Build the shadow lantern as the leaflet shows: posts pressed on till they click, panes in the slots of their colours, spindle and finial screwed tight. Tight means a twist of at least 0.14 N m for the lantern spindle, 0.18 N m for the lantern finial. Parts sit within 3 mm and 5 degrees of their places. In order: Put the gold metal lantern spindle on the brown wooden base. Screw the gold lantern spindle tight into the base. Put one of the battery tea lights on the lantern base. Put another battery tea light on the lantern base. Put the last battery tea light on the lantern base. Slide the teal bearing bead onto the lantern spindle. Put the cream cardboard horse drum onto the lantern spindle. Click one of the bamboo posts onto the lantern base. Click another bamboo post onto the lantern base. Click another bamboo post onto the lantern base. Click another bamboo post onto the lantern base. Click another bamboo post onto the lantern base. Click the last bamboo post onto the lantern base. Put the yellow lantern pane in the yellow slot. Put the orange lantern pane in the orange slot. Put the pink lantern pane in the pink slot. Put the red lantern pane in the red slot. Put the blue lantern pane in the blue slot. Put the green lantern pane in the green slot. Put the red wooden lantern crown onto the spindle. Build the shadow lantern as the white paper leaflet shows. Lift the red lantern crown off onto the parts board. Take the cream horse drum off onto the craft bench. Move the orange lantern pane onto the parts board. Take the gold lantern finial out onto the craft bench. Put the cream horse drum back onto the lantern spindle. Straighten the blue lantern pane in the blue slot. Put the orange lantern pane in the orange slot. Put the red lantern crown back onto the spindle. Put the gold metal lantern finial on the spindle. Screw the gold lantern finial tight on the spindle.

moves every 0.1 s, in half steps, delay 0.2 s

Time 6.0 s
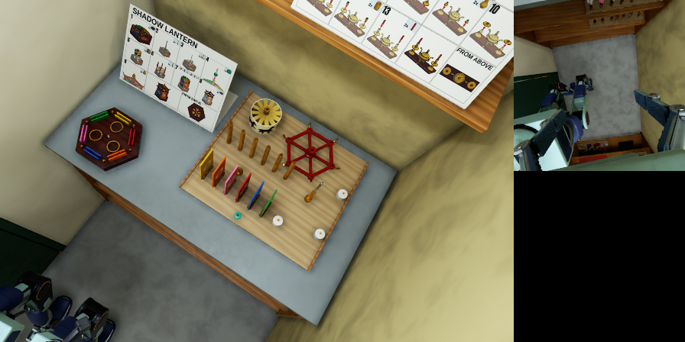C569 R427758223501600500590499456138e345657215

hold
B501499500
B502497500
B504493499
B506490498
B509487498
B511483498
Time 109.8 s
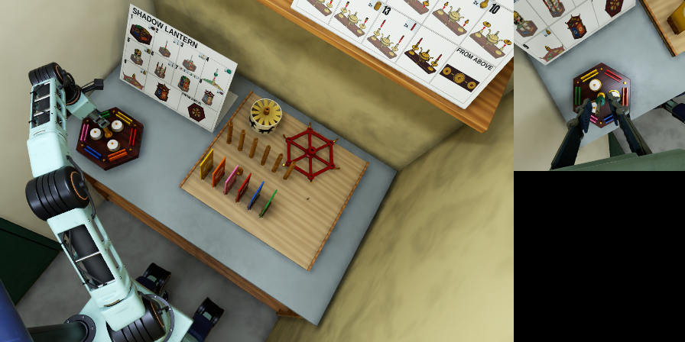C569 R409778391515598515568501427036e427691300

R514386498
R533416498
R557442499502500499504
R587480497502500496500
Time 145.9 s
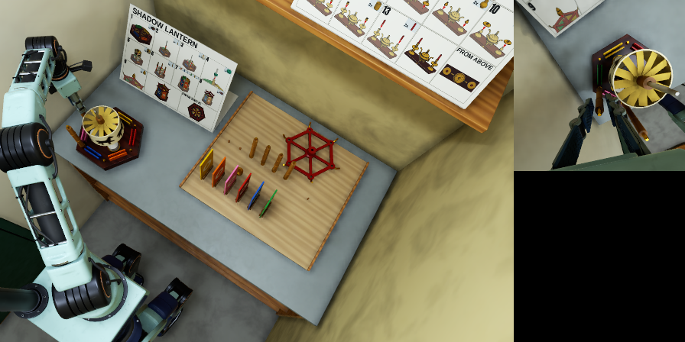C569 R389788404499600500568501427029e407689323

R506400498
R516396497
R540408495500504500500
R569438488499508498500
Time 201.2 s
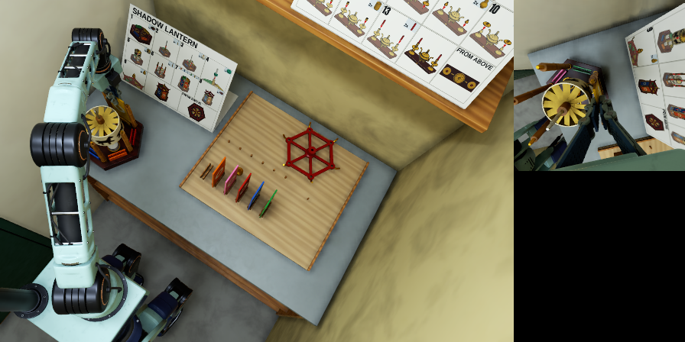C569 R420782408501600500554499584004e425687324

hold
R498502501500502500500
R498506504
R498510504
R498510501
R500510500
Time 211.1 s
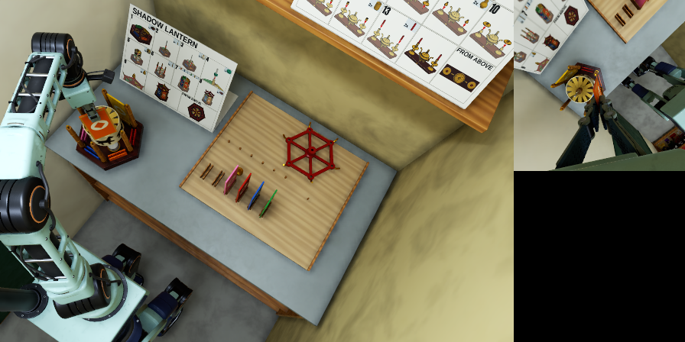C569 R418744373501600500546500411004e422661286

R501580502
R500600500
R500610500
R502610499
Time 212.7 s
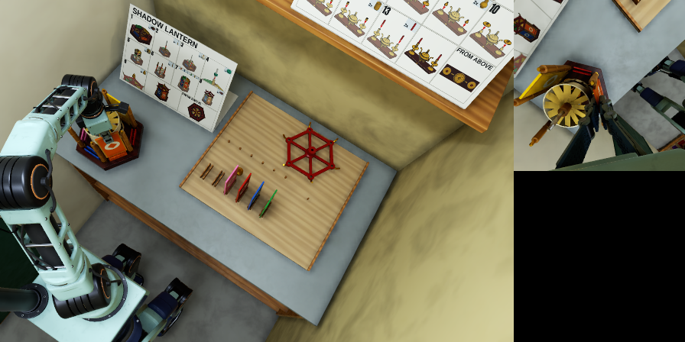C569 R418782373499600500546501411004e418666298

R498510501
R500508500
R502510499
R500510500
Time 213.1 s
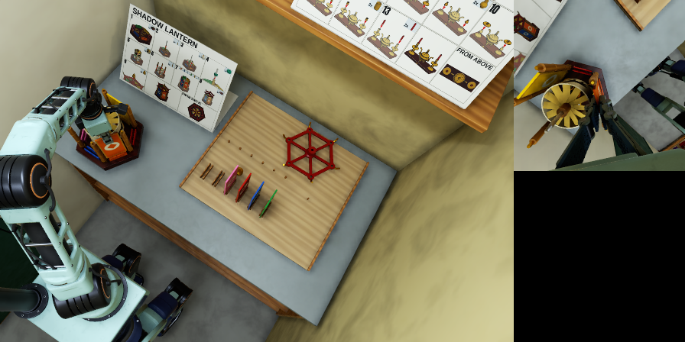C569 R418784373500600501546501411004e418667298

R500510500
R500510500
R500510500
R500510500
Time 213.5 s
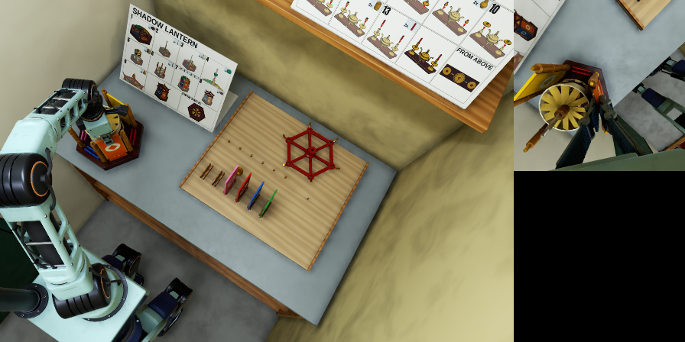C569 R418786373500600501546501411004e417667299

R500510500
R500508500
hold
hold
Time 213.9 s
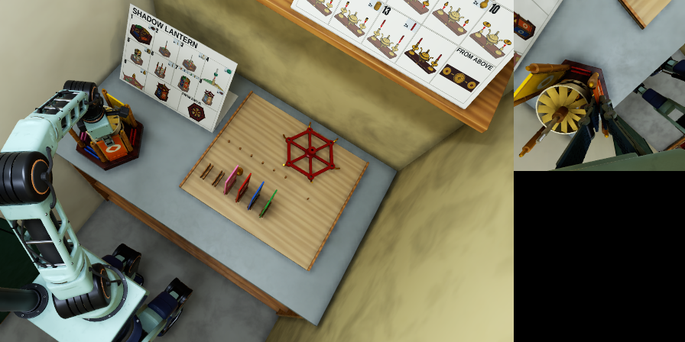C569 R418788373500600501546501411004e417668300

R500500500
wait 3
R500500500500500500514
R500500500500500500503
R500500500500500500507
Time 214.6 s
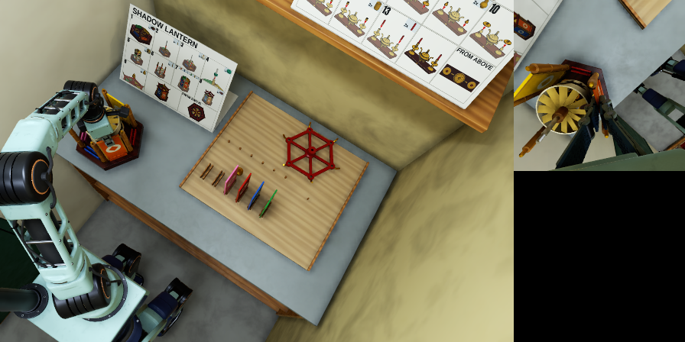C569 R418788373500600501546501411007e417668300

hold
hold
hold
hold
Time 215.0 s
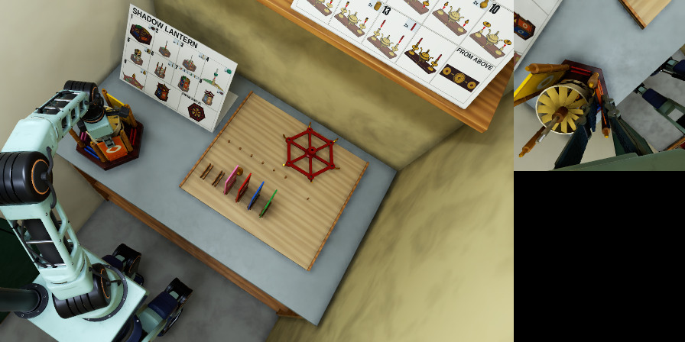C569 R418788373500600501546501411013e417668300

hold
R500474500
R502444499
R507416496500498500500
R522412495499496498506
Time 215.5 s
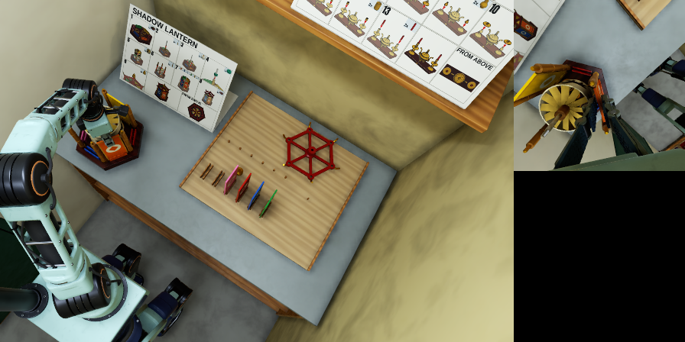C569 R418782373500600501546501411013e418666297

R561444488497490500500
R595490479498486501500
R617514474498482501500
R621518470500480500500
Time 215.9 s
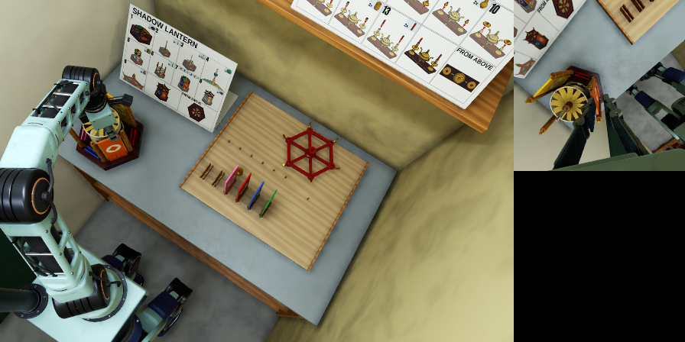C569 R431770370500600501552501415019e423663290

R618516472500482500500
R617516471499482498500
R620518471499482498500
R620518471499482498500
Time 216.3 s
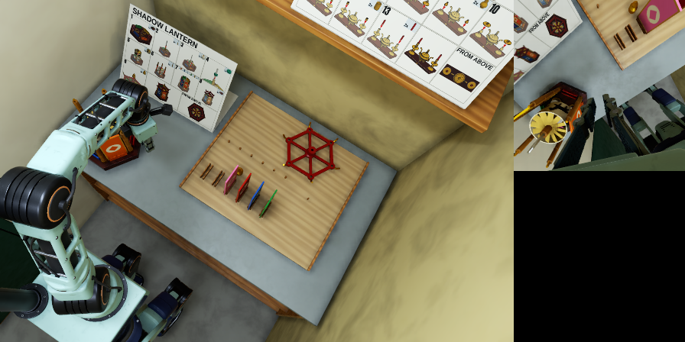C569 R457773364499600500564501423019e431663291

R620516474500482500500
R617516474502480499500
R620518471500480497500
R618516472500482497500
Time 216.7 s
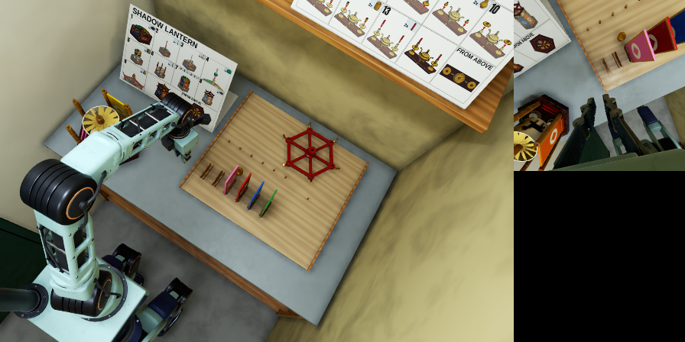C569 R484777358499600500575501433019e441665295

R617516474500482497500
R610516474500482500500e549526524
R585512480500486500500
R555508487500492497500
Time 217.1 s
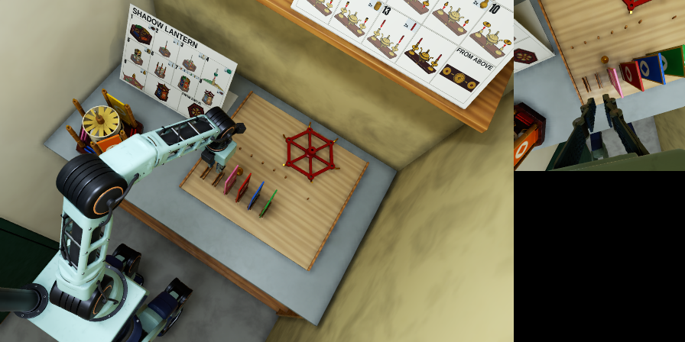C569 R510781352499600500583500444019e452671300

R526502493
R507500499
hold
hold
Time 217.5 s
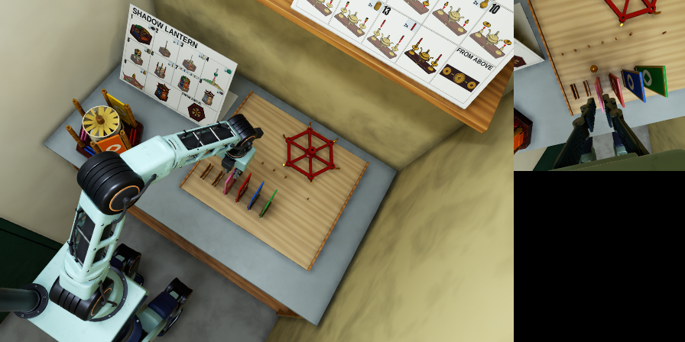C569 R517782350500600500585500447019e456673301

hold
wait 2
R500522500
R500542500501500502500
R500548500
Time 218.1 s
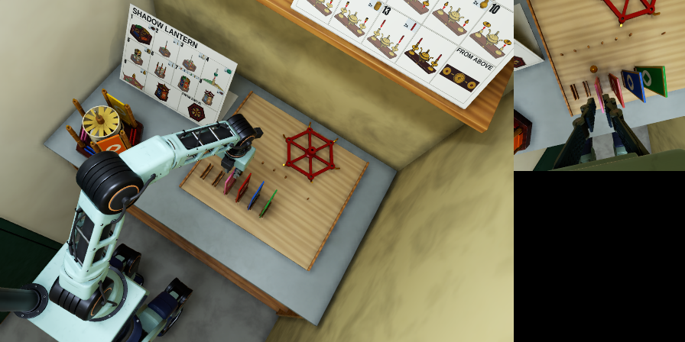C569 R517782350501600500585499447019e456673302

R499542498
R499524498
R500508500
hold
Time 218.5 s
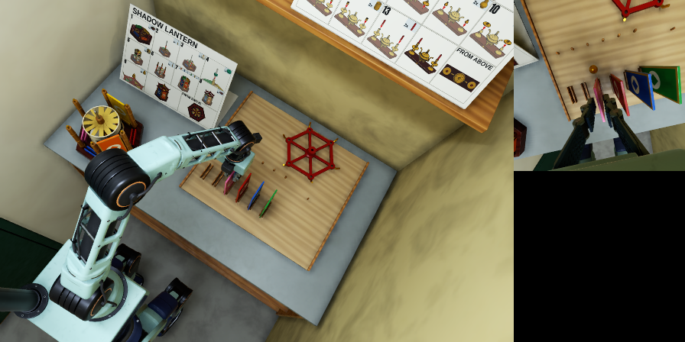C569 R517792350500600500585500447019e459676304

R500500500500500500481
hold
hold
hold
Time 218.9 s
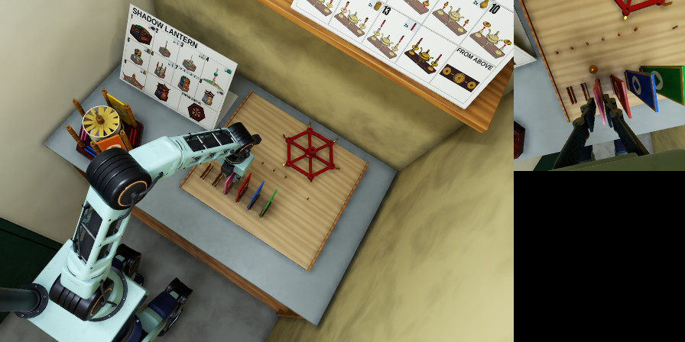C569 R517792350500600500585500447014e459676304

hold
hold
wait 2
R500464500
R497428503
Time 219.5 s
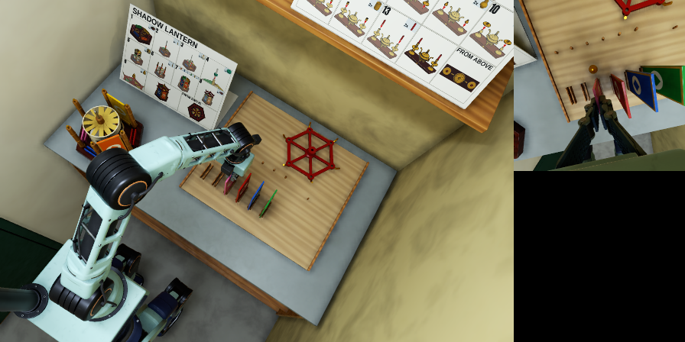C569 R517792350500600500585500447004e459676304

R481404506500498500500
R462398511498496501500
R439410521498494501500
R414428529498490501500
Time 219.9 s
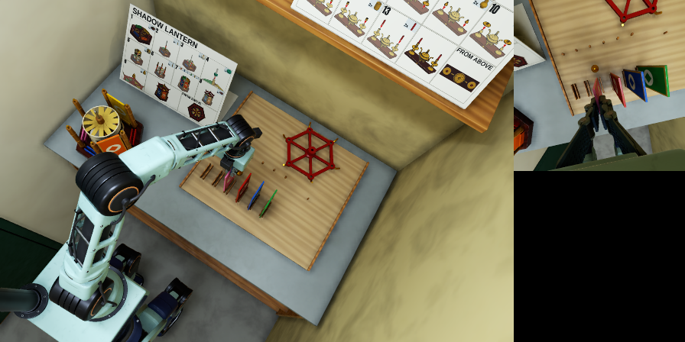C569 R515776351500600501586500448004e452669297

R394446536498488501500
R381456539498486501500
R378460542498486501500
R379460540498486501500
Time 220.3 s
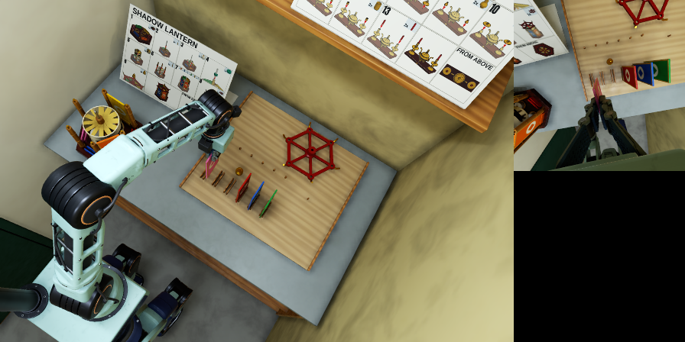C569 R494761358500600500589500455004e442663290

R375460541501486502500
R372458544501486502500
R373458543498486501500
R376460543498486501500
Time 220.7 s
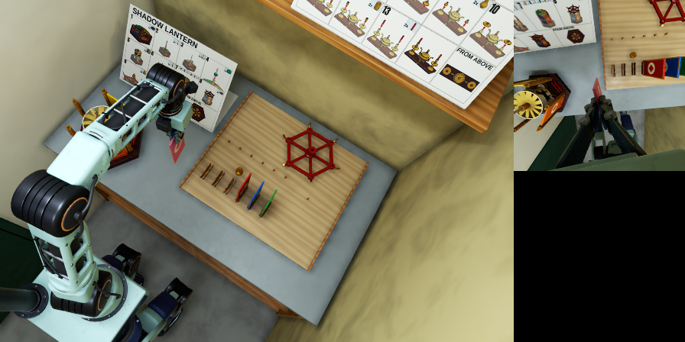C569 R467752366500600500594500465004e434661287

R378462542501486502500
R376460540501484502500
R375458541500484503500
R376460543500486503500
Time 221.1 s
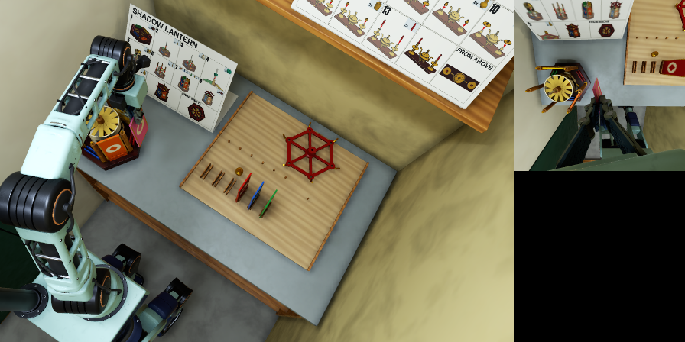C569 R439743375500600500597500475004e429662289

R378460542501486502500
R373460543500486500500e455528549
R384468539500488500500
R397480536501488502500
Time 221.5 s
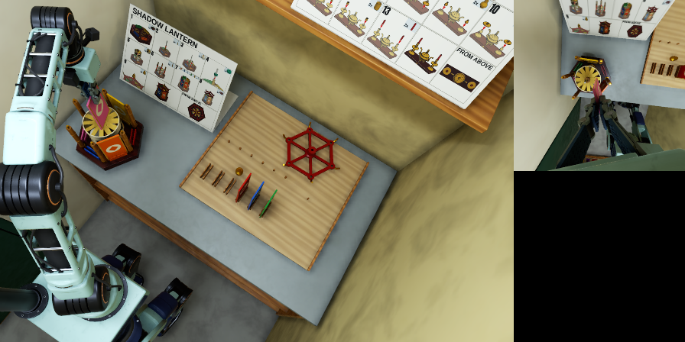C569 R412733384500600500599500486004e421667299

R423498527501490502500
R446518520501494502500
R471540512
R488556505501498502500
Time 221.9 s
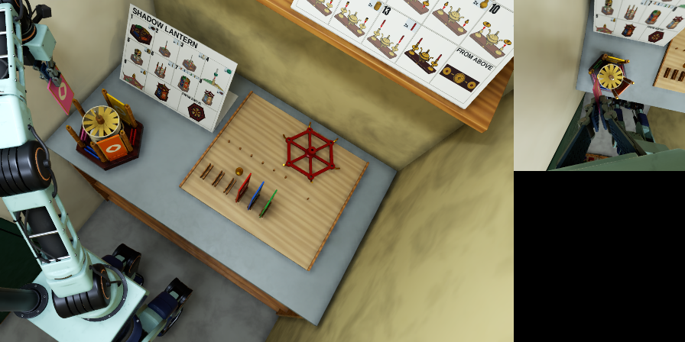C569 R391731391500600500600500494004e413673308

R497558500
R500548500
R502526499
R502508499
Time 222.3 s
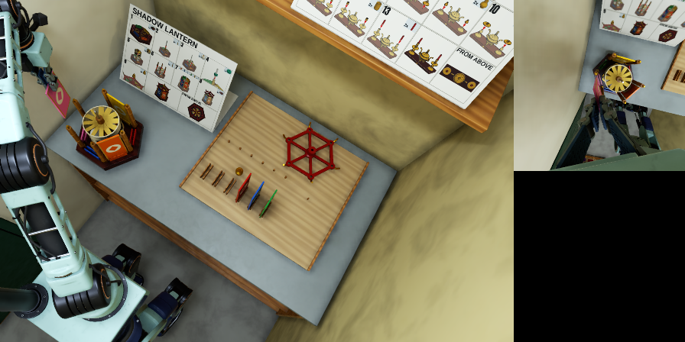C569 R388742392500600500600500495004e413673308

hold
hold
hold
hold
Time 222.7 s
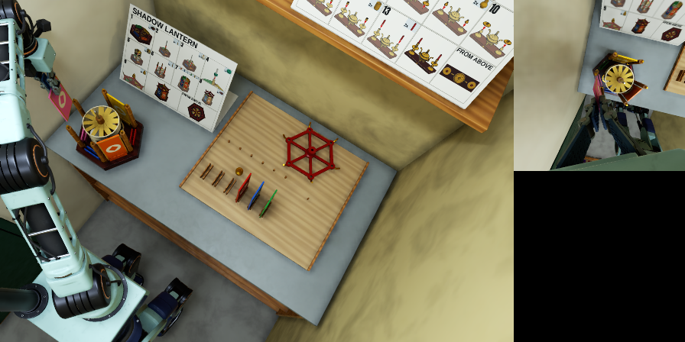C569 R388744392499600500600501495004e413673308

hold
R501524502
R501554502
R500584500
R500602500
R502610499
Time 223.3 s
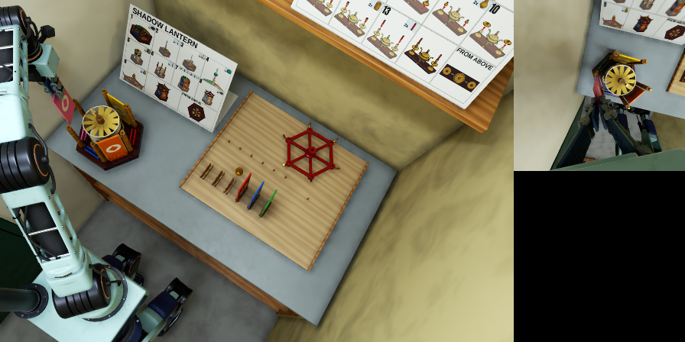C569 R388755392499600500600501495004e413674309

R502604499500500500500
R500586497
R500560500
R500530500
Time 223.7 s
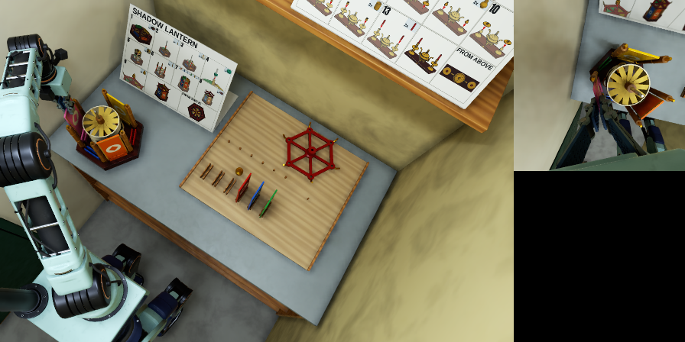C569 R388778392500600499600500495004e412678313

R500508500
hold
hold
hold
hold
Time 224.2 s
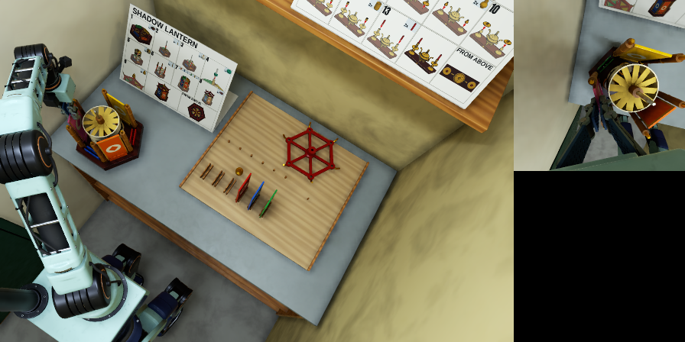C569 R388782392500600500600500495004e412679314

hold
R500502500
R498506501
R498510501
R498510501
R500510500
R500510500
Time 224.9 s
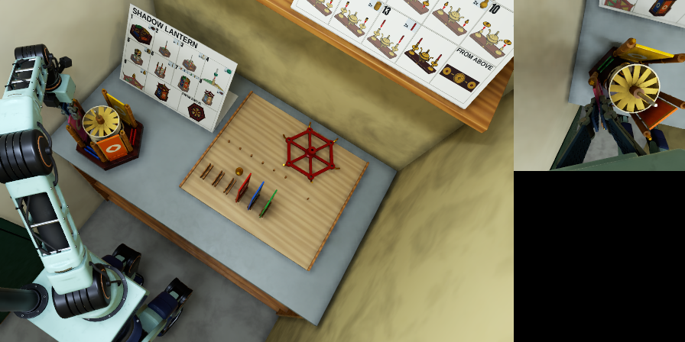C569 R388783392500600500600500495004e411679315

R500510500
R500508500
R500508500
R500510500
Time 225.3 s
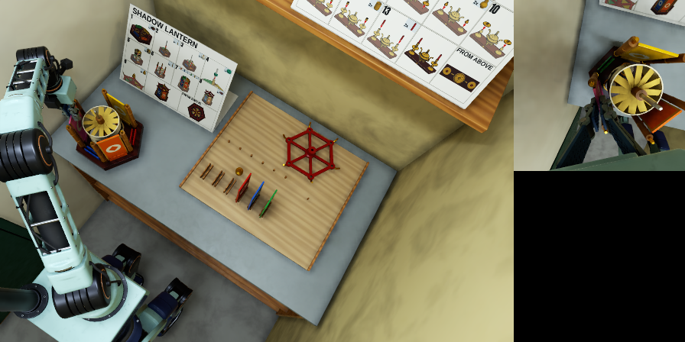C569 R388785392500600500600500495004e411680316

R500510500
R500510500
R500510500
R500500500
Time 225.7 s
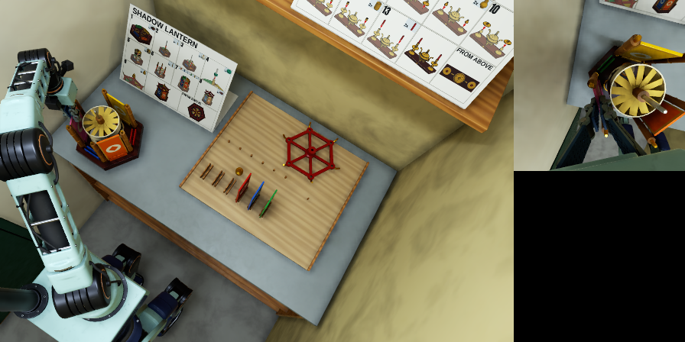C569 R388787392500600500600500495004e411680316

hold
hold
hold
hold
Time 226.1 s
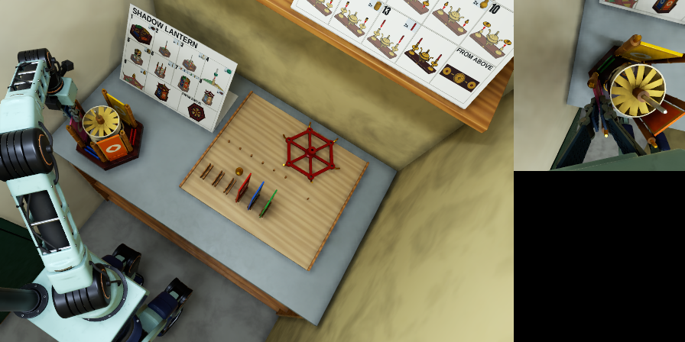C569 R388787392500600500600500495004e411680316

hold
R500502500500500500514
R500502500500500500503
R500500500500500500508
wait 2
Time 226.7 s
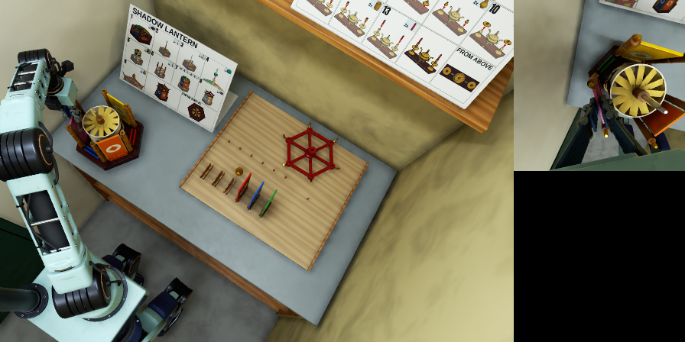C569 R388787392500600500600500495010e411680316

hold
hold
hold
R500466500
R502430499
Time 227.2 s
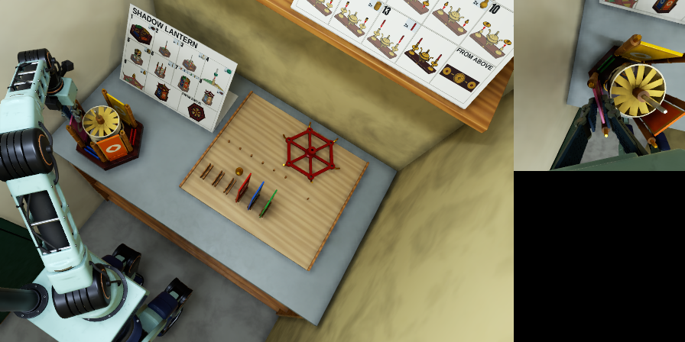C569 R388787392500600500600500495014e411680316

R510406497
R522404492500502500505
R542420485500504500500
R563442478499506498500
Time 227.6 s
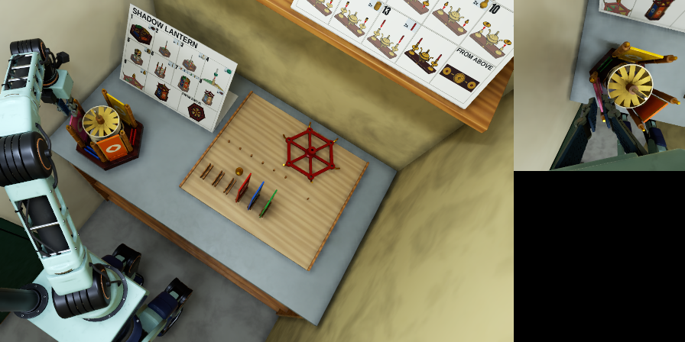C569 R389771392499600501600501495014e414674310

R586470471497510500500
R603492464498512501500
R620510458500512500500
R627520454499512498500
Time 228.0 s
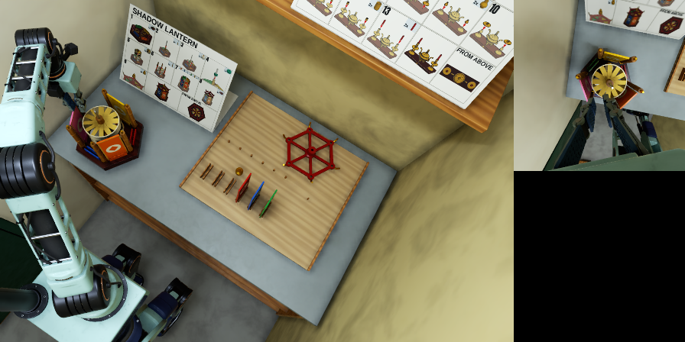C569 R405760386499600500599501489019e421668301

R627522454499514498500
R623522456500514500500
R627522454500512500500
R625522456499512498500
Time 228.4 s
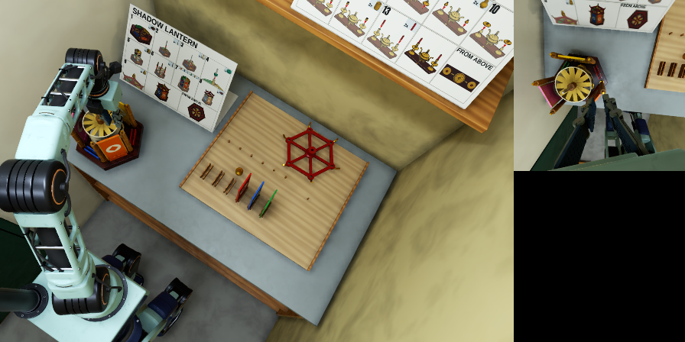C569 R433765377499600501598501479019e429664293

R625522456499514498500
R623522456499514498500
R625522456499514498500
R625522456499512498500
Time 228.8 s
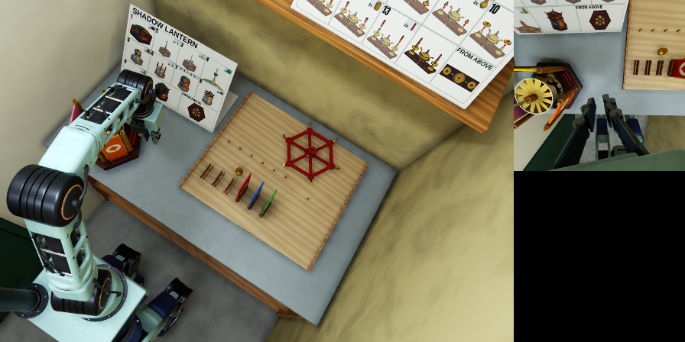C569 R461770367499600500595501470019e436663291

R624522457500512497500
R625522456500514497500
R621520457500514500500e541518520
R625522456500512500500
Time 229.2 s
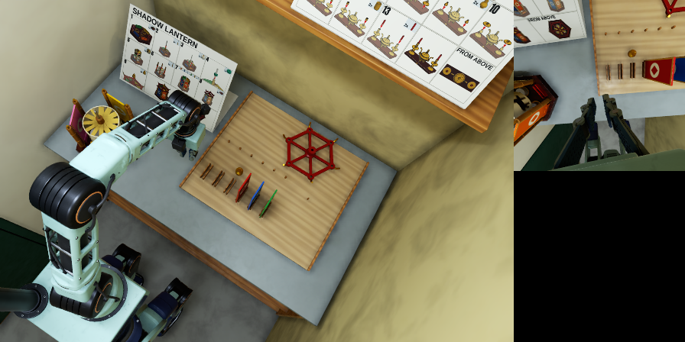C569 R489775357500600500592500460019e445665293

R622522458500512497500
R615520459500512497500
R589516469500510497500
R563512478500508497500
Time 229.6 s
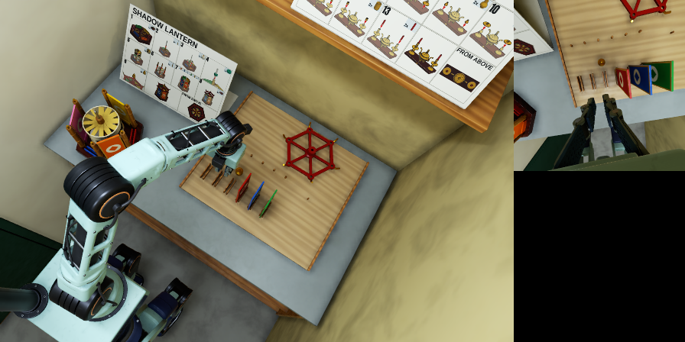C569 R516779347499600500587500451019e458671298

R531506490
hold
hold
R498498501500500500500
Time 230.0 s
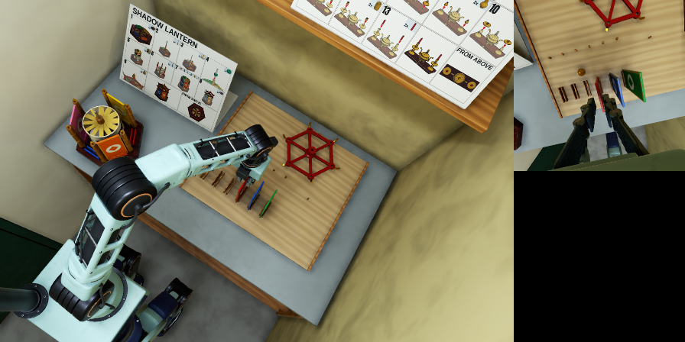C569 R528782343500600500585500448019e462674299

R500500500
hold
hold
hold
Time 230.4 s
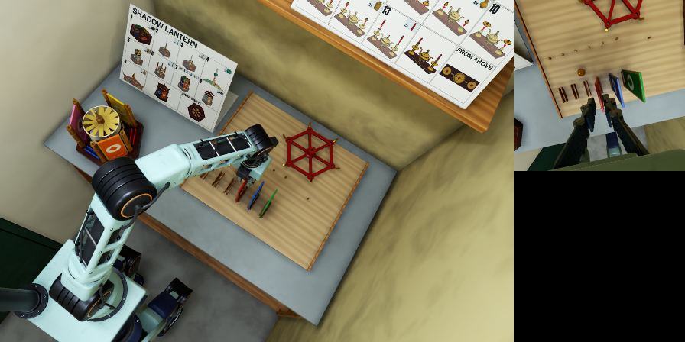C569 R528781343500600500585500448019e462674299

R500522500
R502544499500502500500
R503550500
R500544500
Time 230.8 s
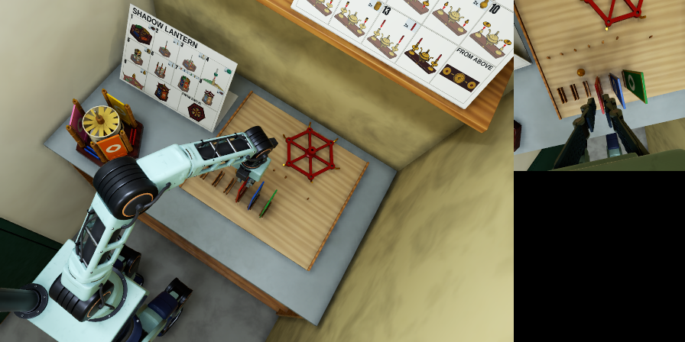C569 R528786343500600500585500447019e464675300

R499526498
hold
R500500500
R500500500500500500481
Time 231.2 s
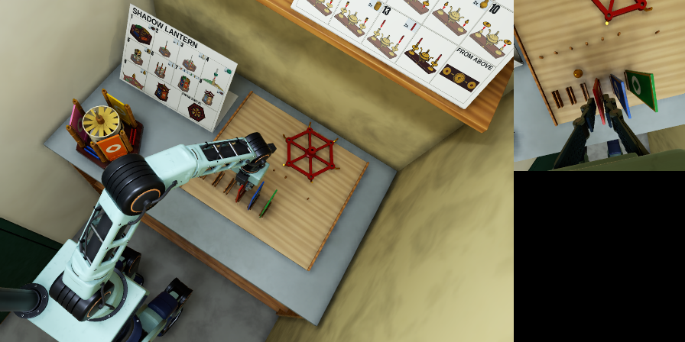C569 R528792343500600500585500447019e465677302

hold
hold
hold
hold
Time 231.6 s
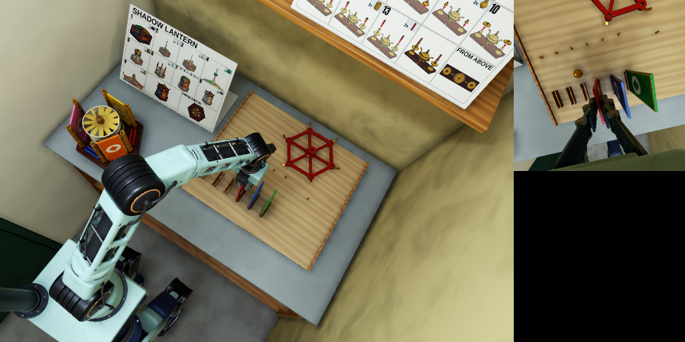C569 R528792343500600500585500447005e465677302

hold
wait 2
R497466503
R490434506500498500500
R453426522500492500500
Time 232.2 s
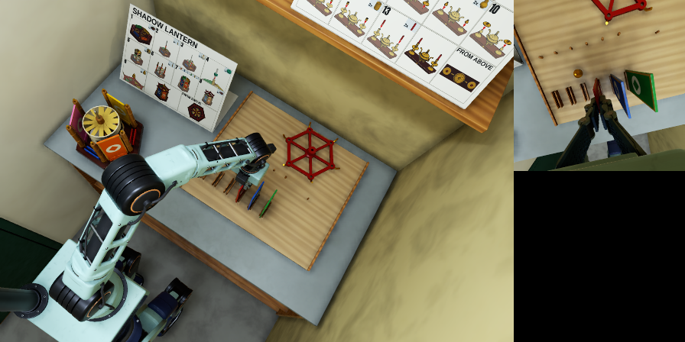C569 R528792343500600500585500447004e464676301

R416440540500488500500
R395448553497484500500
R391452551498484501500
R391454551500484503500
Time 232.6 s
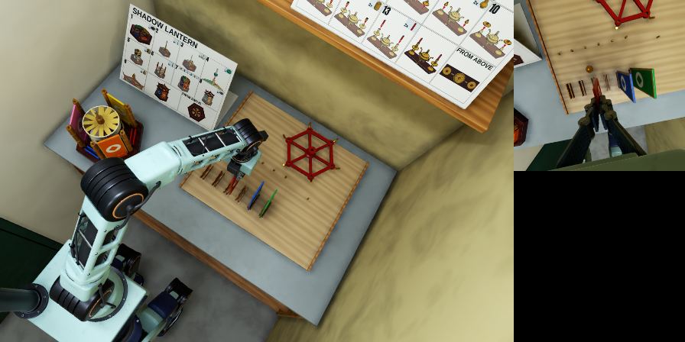C569 R515777350501600500588499453004e453669297

R390452553500484503500
R387450555498482501500
R385450556500482500500
R387452555500484500500
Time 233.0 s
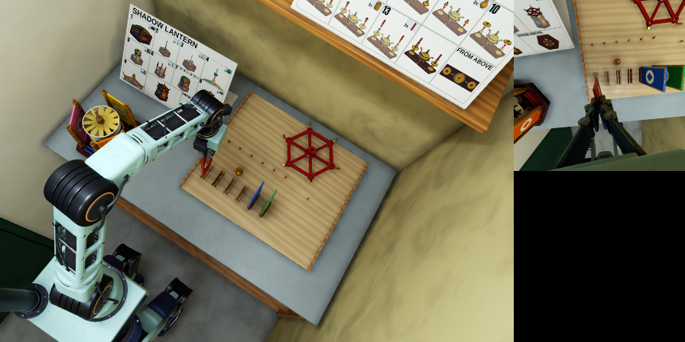C569 R491766361500600500593500464004e443665293

R388452554500484503500
R391452554500482503500
R392454553500484500500
R390454553500484500500
